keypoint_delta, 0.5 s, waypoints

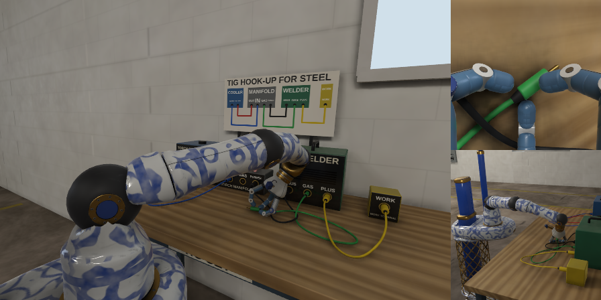R 129 347 802, -57 82 4, -34 -28 90, 27, tips 0 -21 133, 19 11 132, -18 11 133. Base. Camera 1216, 0 15 99, 100 -2 0

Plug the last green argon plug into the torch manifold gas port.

R502504499495495514504503489t500508500i496498500m506496500 B500500500
